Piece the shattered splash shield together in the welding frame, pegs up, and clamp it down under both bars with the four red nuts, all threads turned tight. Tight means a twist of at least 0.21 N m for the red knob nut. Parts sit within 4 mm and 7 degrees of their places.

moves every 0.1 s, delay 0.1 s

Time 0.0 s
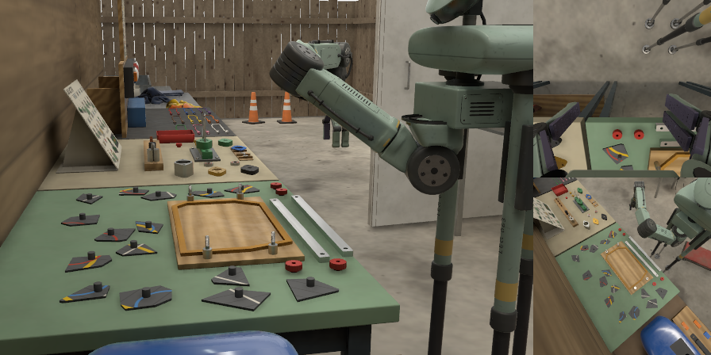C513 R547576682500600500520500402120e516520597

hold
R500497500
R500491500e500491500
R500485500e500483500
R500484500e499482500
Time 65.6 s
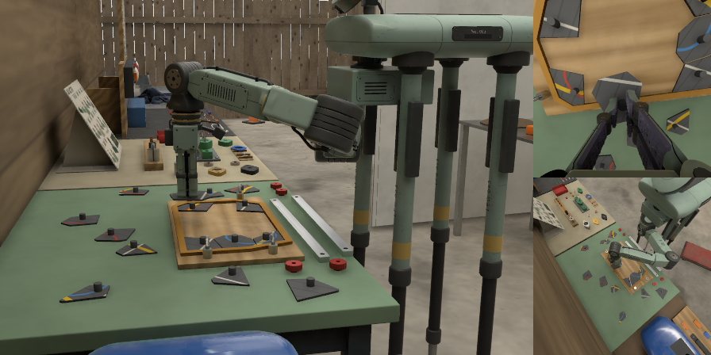C513 R457585584499600500503500400011e535542540

R517506461500509500500e534499501
R511515474500505499500e523499501
R505519486499503500500e511504500
R501520495e506509498
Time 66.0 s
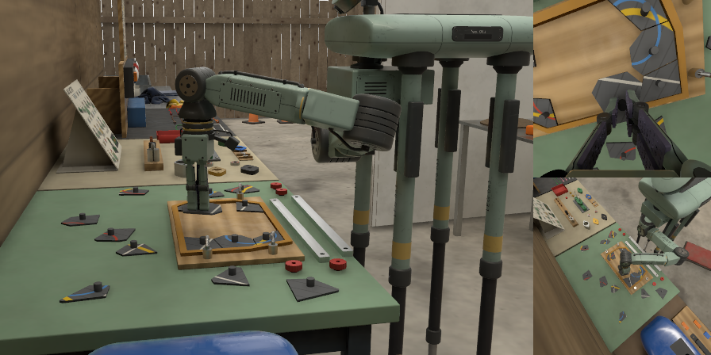C513 R465588567500600501490501400011e550542540

R501515499e501506499
R500507500
hold
hold
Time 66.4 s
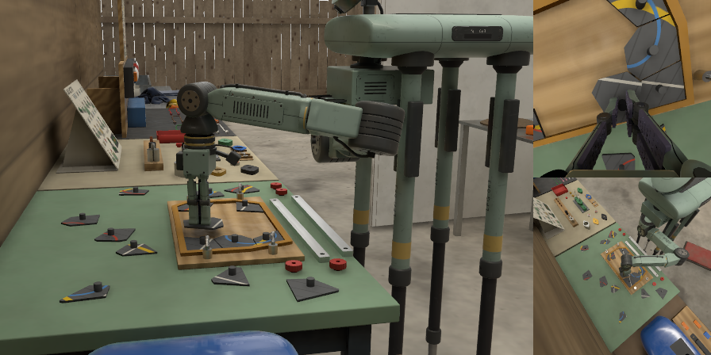C513 R465595565499600500489500401011e552544540

hold
R500503500500499499500
R500506500500498499500
R500508500
R500508500
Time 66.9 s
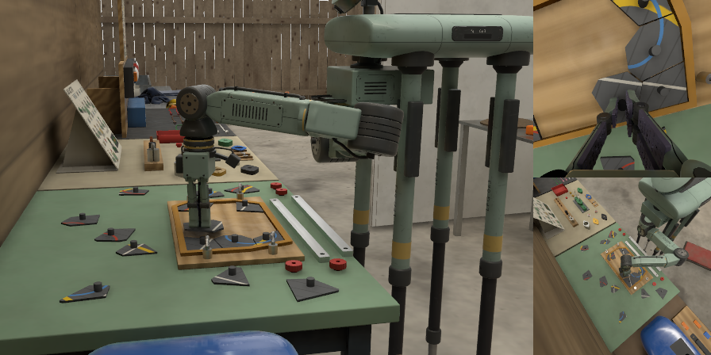C513 R465596565500600500490500400011e551545539

R500508500
R500507500
hold
R500501499
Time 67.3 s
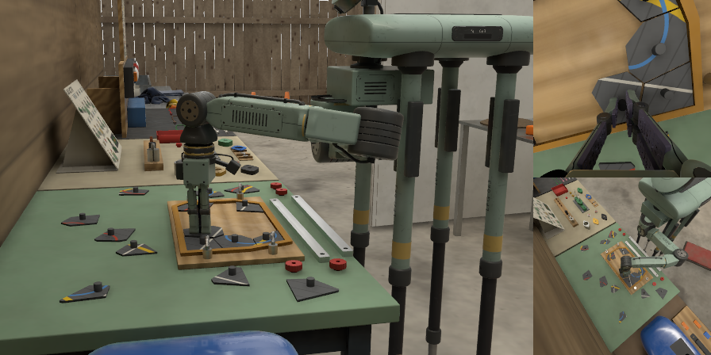C513 R465600565500600500490500400011e551547539

R500500497
R499500497
hold
hold
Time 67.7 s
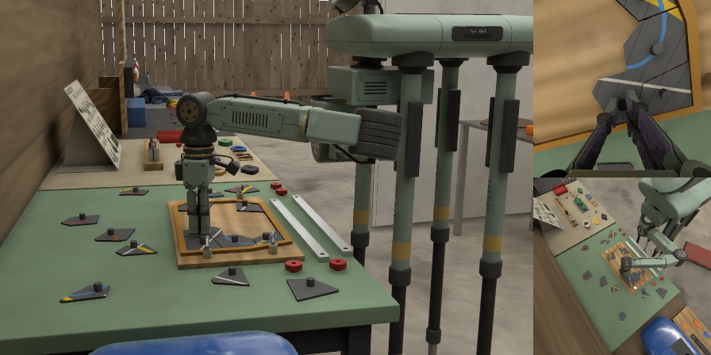C513 R465600564500600500490500400011e551547539

hold
R500500500500499500514
hold
hold
hold
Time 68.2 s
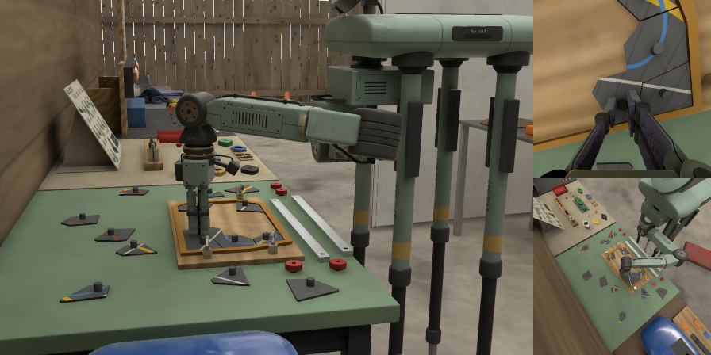C513 R465600564500600500491500400019e551547539

hold
hold
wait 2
R500492500
R500484500
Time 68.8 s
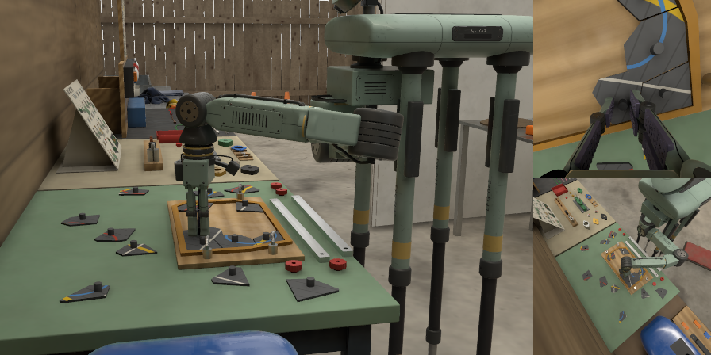C513 R465599564500600500491500400025e551547539

R496482500
R489484501e489488502
R474490503500499500500
R459496506500497500500
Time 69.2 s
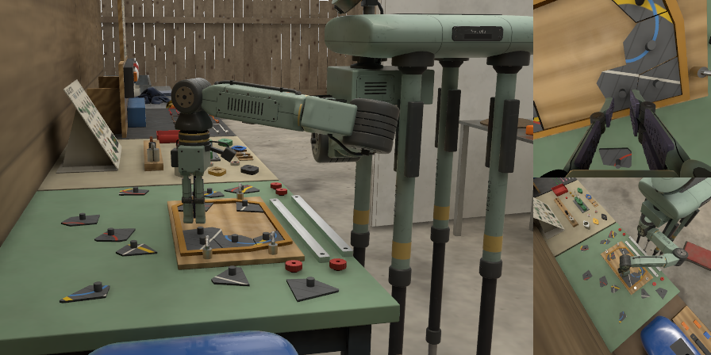C513 R462592565500600500491500400025e549543540

R445500507500496500500e446496504
R437500507500496501500e439495509
R434500508500496501500e438498513
R436501508499496501500e440501517
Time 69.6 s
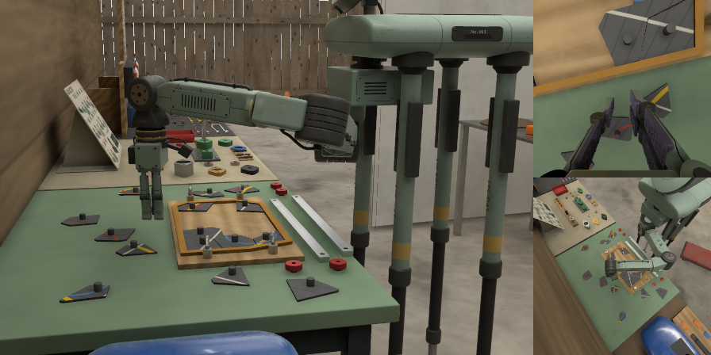C513 R437591568501600501497501400025e526541542

R441501507499496501500e445501520
R452501506500497501500e457501519
R468500504500498501500
R484500501
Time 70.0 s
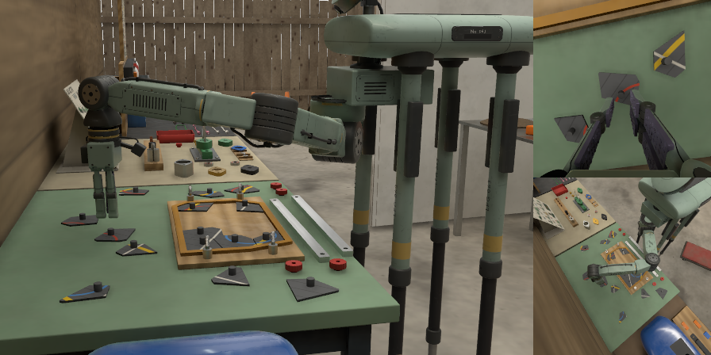C513 R414592571501600501502501400025e502541550

R494500500499499502500
hold
hold
R500500500500500500500
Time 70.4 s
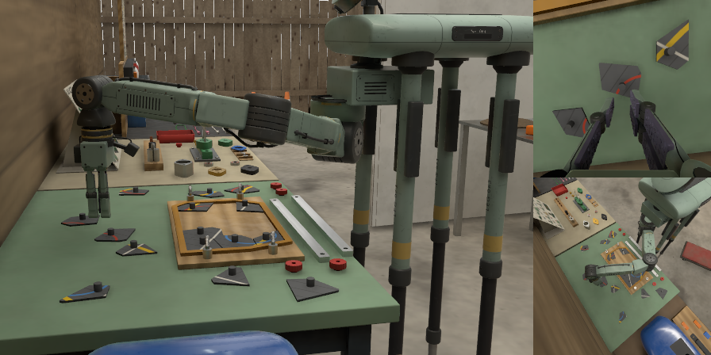C513 R411592571500600500503500400025e499542552

R501501500
R505507500
R508513501
R510518501
R509520501
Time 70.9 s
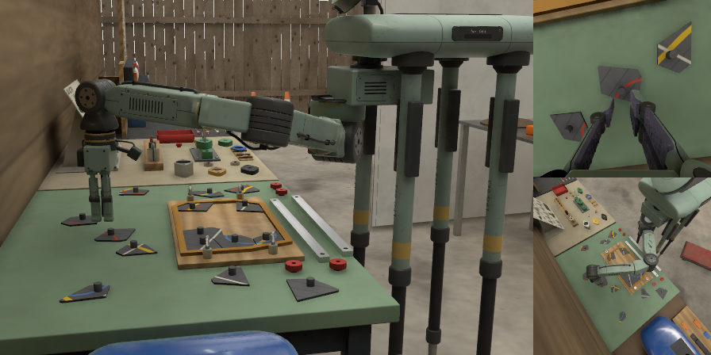C513 R413595571500600500503500400025e501543550

R505518500
R502514500e502504498
R501507500
hold
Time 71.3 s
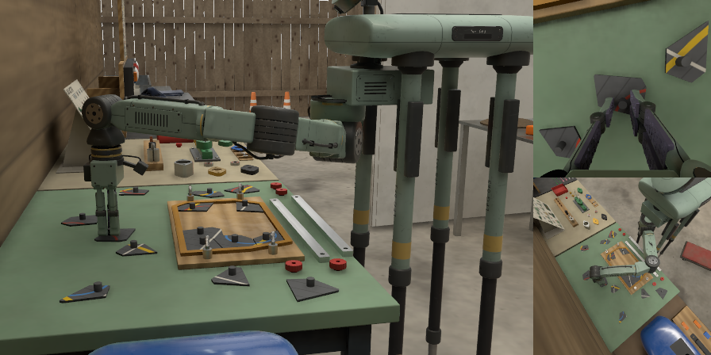C513 R416602571500600500503500400025e503547548

hold
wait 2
R500500500500500500475
hold
hold
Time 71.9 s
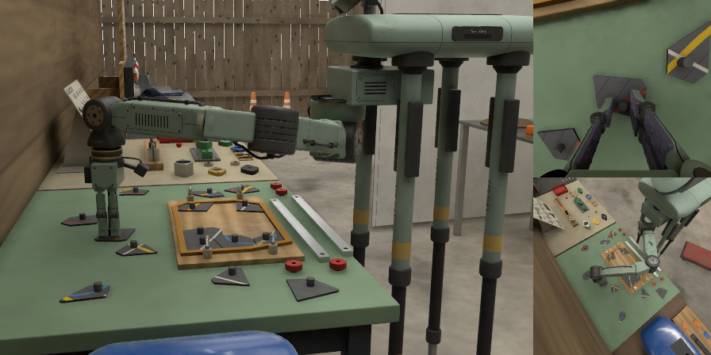C513 R416603571500600500503500400024e503546548

hold
hold
hold
hold
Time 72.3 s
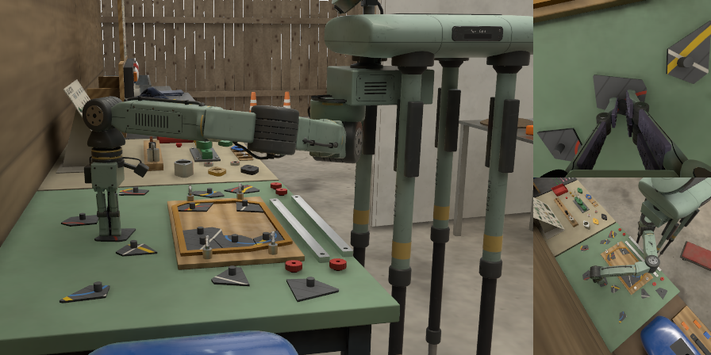C513 R416603571500600500503500400012e503546548

hold
R500495500
R500487500
R503478502
